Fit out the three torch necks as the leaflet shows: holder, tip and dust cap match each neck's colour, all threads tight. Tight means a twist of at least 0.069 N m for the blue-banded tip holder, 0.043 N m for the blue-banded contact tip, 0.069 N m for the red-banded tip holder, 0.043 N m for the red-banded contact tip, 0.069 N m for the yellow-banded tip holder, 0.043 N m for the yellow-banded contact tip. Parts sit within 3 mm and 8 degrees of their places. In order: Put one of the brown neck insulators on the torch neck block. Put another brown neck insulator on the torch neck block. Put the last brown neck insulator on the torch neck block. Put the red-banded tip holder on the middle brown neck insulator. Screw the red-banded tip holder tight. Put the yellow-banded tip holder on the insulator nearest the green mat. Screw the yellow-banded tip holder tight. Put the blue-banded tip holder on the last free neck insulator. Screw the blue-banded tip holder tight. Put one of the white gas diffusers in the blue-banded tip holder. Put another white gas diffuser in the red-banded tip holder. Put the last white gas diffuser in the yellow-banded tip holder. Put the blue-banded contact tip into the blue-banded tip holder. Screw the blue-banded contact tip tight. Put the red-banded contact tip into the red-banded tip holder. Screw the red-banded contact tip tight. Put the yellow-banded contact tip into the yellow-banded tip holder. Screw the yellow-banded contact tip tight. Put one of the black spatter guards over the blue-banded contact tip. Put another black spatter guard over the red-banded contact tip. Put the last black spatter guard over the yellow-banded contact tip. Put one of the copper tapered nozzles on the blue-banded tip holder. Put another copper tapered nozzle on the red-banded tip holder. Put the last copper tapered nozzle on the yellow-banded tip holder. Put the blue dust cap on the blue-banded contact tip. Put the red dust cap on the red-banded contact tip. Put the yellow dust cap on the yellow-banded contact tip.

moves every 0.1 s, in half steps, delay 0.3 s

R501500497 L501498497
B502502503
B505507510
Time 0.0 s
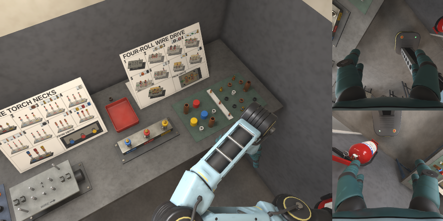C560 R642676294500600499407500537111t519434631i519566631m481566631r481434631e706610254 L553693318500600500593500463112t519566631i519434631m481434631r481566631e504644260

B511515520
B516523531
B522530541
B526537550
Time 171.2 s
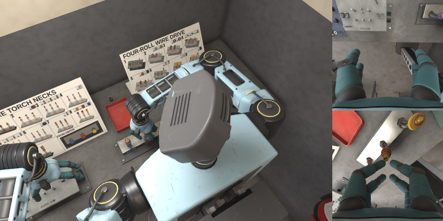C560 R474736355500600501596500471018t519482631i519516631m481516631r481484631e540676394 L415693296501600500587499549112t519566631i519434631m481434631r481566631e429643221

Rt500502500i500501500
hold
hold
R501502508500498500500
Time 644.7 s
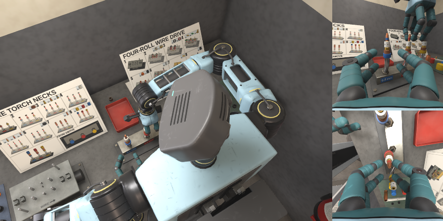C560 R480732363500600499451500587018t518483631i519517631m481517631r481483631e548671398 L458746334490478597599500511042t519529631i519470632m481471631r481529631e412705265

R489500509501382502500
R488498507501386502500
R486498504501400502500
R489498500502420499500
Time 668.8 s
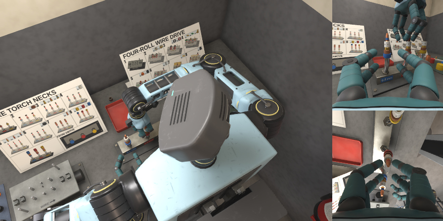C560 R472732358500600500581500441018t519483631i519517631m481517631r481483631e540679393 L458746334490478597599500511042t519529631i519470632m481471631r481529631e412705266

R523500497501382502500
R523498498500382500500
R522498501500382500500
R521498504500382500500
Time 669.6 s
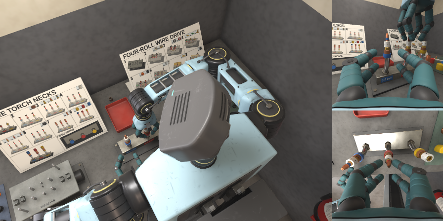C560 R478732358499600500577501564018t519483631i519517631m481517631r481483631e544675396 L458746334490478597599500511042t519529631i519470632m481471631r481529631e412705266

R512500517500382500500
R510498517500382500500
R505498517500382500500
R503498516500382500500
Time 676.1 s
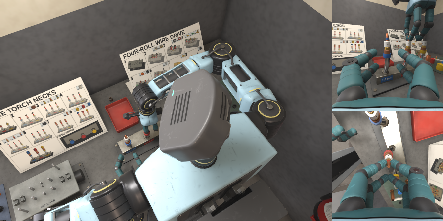C560 R480732362500600500488500599003t519492630i519512631m481506630r481496630e548672398 L458746334490478597599500511042t519529631i519470632m481471631r481529631e412705266

R499498492500552500500
R499498492500552500500
R499498492500552500500
R497496493500550500500
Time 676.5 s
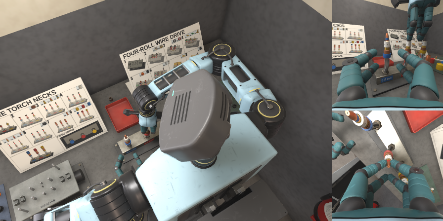C560 R480732361500600500516500599003t519492630i519512631m481506630r481496630e547673397 L458746334490478597599500511042t519529631i519470632m481471631r481529631e412705266

R497498493501550502500
R497498493501550502500
R497498493501552502500
R495498493500552500500
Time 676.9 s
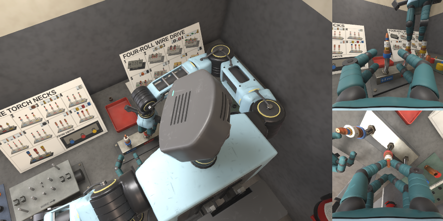C560 R479732359500600500543500590003t519492630i519512631m481506630r481496630e546673397 L458746334490478597599500511042t519529631i519470632m481471631r481529631e412705266

R495498493500552500500
R496498495500550500500
R496498495501550502500
R495498498501550502500
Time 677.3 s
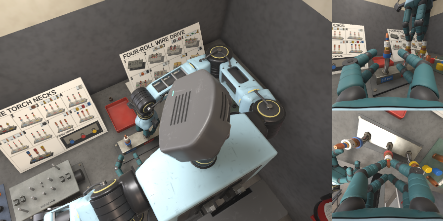C560 R478732358500600500567500574003t519492630i519512631m481506630r481496630e545674396 L458746334490478597599500511042t519529631i519470632m481471631r481529631e412705266

R495498498501552502500
R495498498500552500500
R493498499500552500500
R493498499500552500500
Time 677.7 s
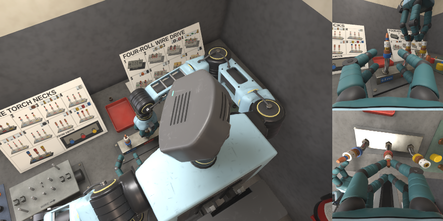C560 R477732358499600500587500549003t519492630i519512631m481506630r481496630e544675396 L458746334490478597599500511042t519529631i519470632m481471631r481529631e412705266

R493498499501552502500
R493498499501552502500
R494498501501550502500t500513494i499476487
R494498501500550500500
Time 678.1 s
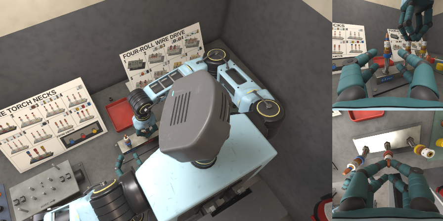C560 R476732357500600500597500525003t518492630i519512631m481506630r481496630e543676395 L458746334490478597599500511042t519529631i519470632m481471631r481529631e412705266

R494498501500550500500
R494498501500548500500
R496496502500536500500
hold
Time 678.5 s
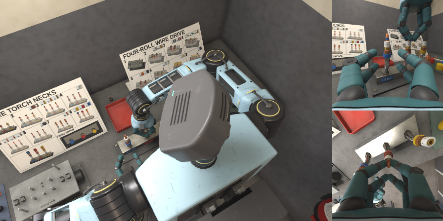C560 R475732357500600501600500497003t517492630i519512631m481506630r481496630e542677394 L458746334490478597599500511042t519529631i519470632m481471631r481529631e412705266

hold
R502498499501502502500t502513494i499476487
Ri499476487
Ri498476487
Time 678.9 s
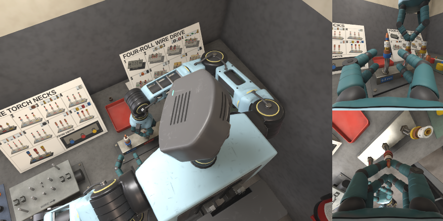C560 R474732358500600500598500482003t517493630i519512631m481506630r481496630e541678394 L458746334490478597599500511042t519529631i519470632m481471631r481529631e412705266

Ri498476487
R500498500500506500500i498476487
R498498501500520500500i498476487
R496498502500532500500i498476487
R496498502500540500500i498476487
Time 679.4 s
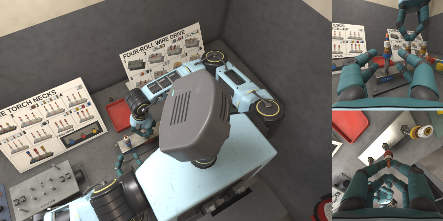C560 R474732358499600501598501482003t518492630i519512631m481506630r481496630e541678394 L458746334490478597599500511042t519529631i519470632m481471631r481529631e412705266

R495498502500542500500i498476487
R495498502500542500500i498476487
R495498504500542500500i498476487
R495498504501542502500i498476487
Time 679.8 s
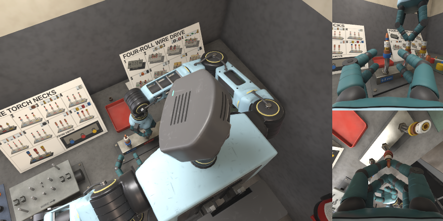C560 R473732358500600500593500463003t518493630i519512631m481506630r481496630e541678394 L458746334490478597599500511042t519529631i519470632m481471631r481529631e412705266

R498498505501542502500i497476487
R498498505500542500500i497476487
R499498507500542500500i497476487
R499498507500542500500i497476487
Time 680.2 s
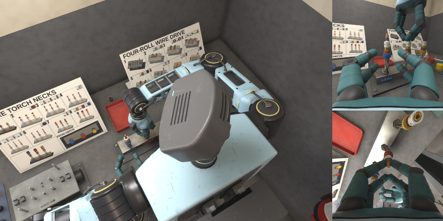C560 R472732358500600501582501442003t518493630i519512631m481506630r481496630e540679393 L458746334490478597599500511042t519529631i519470632m481471631r481529631e412705266

R498498505500542500500i497476487
R498498505500542500500i497476487
R498498505500542500500i497476487
R501498506500544500500i497476487
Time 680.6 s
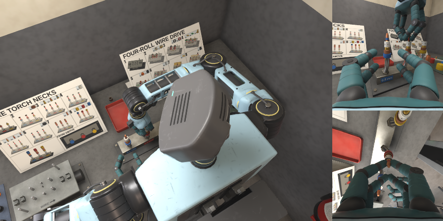C560 R472732359500600500568500427003t518493630i519512631m481506630r481496630e540680393 L458746334490478597599500511042t519529631i519470632m481471631r481529631e412705266

R501498506500544500500i497476487
R501498506500542500500i497476487
R503498507500542500500i497476487
R503498507500542500500i497476487
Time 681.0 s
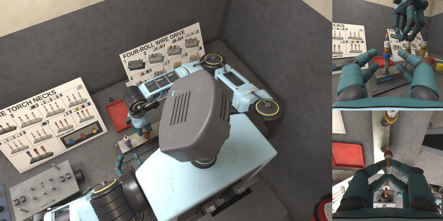C560 R471732360500600500549500413003t518493630i519512631m481506630r481496630e540680393 L458746334490478597599500511042t519529631i519470632m481471631r481529631e412705266

R503498507500542500500i497476487
R503496507502542499500i496476487
R503496507502542499500i496476487
R505498507500542500500i496476487
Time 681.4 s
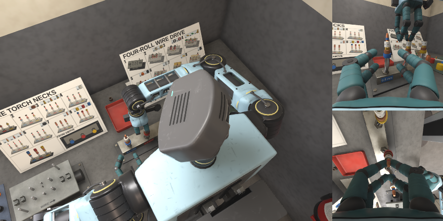C560 R471732361500600500528500404003t518493631i519512631m481506630r481496630e541681393 L458746334490478597599500511042t519529631i519470632m481471631r481529631e412705266

R505498507500542500500i496476487
R507498506500542500500i496476487
R508498508500542500500i496476487
R508498508500542500500i496476487
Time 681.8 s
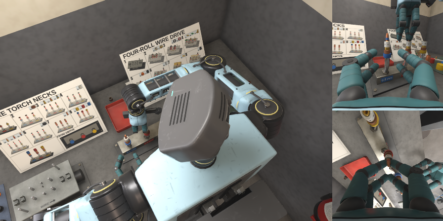C560 R470732362500600500502500400003t518493631i519512631m481506630r481496630e541682393 L458746334490478597599500511042t519529631i519470632m481471631r481529631e412705266

R510498507500544500500i496476487
R510498507500544500500i496476487
R505498496500488500500i496476487
Ri496477487
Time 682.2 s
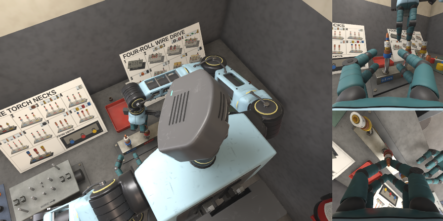C560 R471732363500600500481500402002t518493630i519512631m481506630r481496630e542683393 L458746334490478597599500511042t519529631i519470632m481471631r481529631e412705266

Ri496477487
Ri496477487
Ri495477488
R508498499i495478488
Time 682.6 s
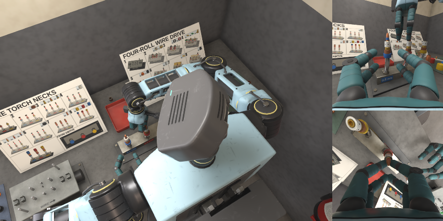C560 R470732364499600500481500402001t518493630i519511630m481506630r481496630e541683393 L458746334490478597599500511042t519529631i519470632m481471631r481529631e412705266

R504498498500500500500i495478488
Ri495478488
Ri495478488
Ri495478488
R504498498500500500500i495478488
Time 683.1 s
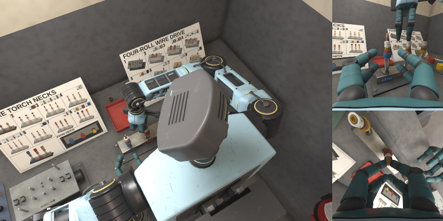C560 R470732363499600500483500402001t519493630i519511630m481506630r481496630e541682393 L458746334490478597599500511042t519529631i519470632m481471631r481529631e412705266

Ri495478488
Ri495478488
Ri495478488
R504498498500500500500i495478488
Ri495479488
Ri495479488
Ri495479489
Rt500510495i497483492m500484491r500516491
Rt500504498i498493497m500494497r500506497
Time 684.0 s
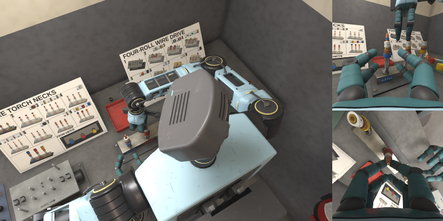C560 R470732363499600500482500402002t519492631i519511630m481507631r481495631e541682393 L458746334490478597599500511042t519529631i519470632m481471631r481529631e412705266

Rt500499500i500501500m500501500r500499500
Rt500497500i500503500m500503500r500497500
Rt500496500i500505500m500505500r500495500
Rt500491500i500509500m500509500r500490500
Ri500509500r500490500
Ri500503500
Rt500498500i500499500
hold
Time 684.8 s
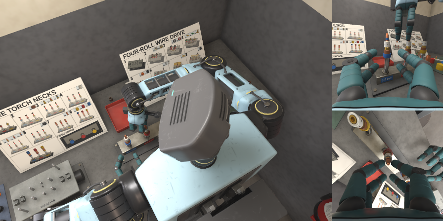C560 R470732363499600500482500402018t519484631i519518630m481515631r481487631e541682393 L458746334490478597599500511042t519529631i519470632m481471631r481529631e412705266

hold
R505500496500480500500
R508500492500460500500
R508500488500432500500
R506500484500412500500
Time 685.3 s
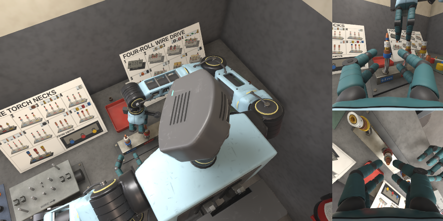C560 R470732363499600500482500402019t519482631i519518630m481517631r481483631e541682393 L458746334490478597599500511042t519529631i519470632m481471631r481529631e412705266

R507500482502398499500
R508498479502392499500
R511498480502390499500
R512498482500390500500
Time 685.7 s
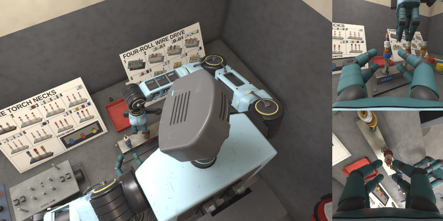C560 R471732362499600500519500402019t519482631i519517630m481517631r481483631e541681393 L458746334490478597599500511042t519529631i519470632m481471631r481529631e412705266

R515500485500390500500
R516500486500392500500
R516500491500406500500
R515498494500426500500
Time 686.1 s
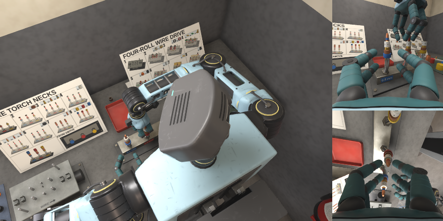C560 R472732358499600501577501437019t519482631i519517630m481517631r481483631e540679393 L458746334490478597599500511042t519529631i519470632m481471631r481529631e412705266

R509498496500454500500
hold
hold
hold
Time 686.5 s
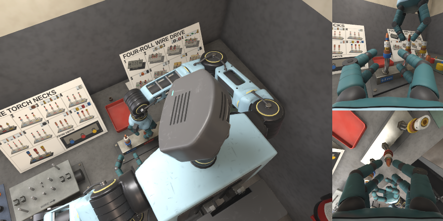C560 R474732357499600500597501475019t519482631i519517630m481517631r481483631e541677394 L458746334490478597599500511042t519529631i519470632m481471631r481529631e412705266

hold
R505498502
R504498505
hold
hold
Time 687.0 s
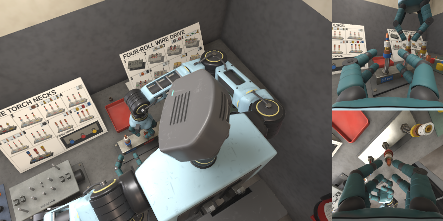C560 R474732357499600500598501480019t519482631i519517630m481517631r481483631e541677394 L458746334490478597599500511042t519529631i519470632m481471631r481529631e412705266

hold
hold
R504500498
hold
hold
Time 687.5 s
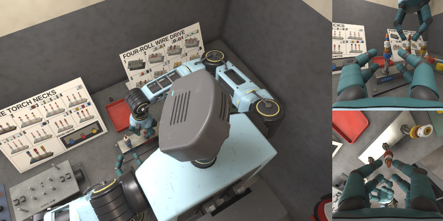C560 R474732358499600500598501480019t519482631i519517630m481517631r481483631e541677394 L458746334490478597599500511042t519529631i519470632m481471631r481529631e412705266

Rt500504500i500497500m500496500r500504500
hold
Rt500504500i500497500m500496500
Rt500504500i500497500m500495500r500504500
Rt500504500i500497500r500504500
Rt500504500i500497500m500496500r500504500
Rt500504500i500501500m500495500r500504500
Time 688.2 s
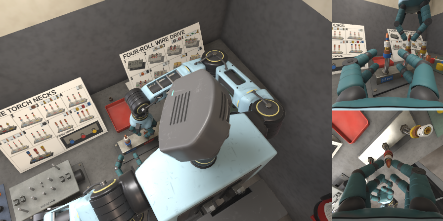C560 R474732358499600500598501480011t519487631i519514630m481513631r481487631e541677394 L458746334490478597599500511042t519529631i519470632m481471631r481529631e412705266

Rt500504500r500504500
Rt499500500m500495500r500504500
Rt500499500i500501500r500504500
Rt500504499i500495499m500496498r500504499
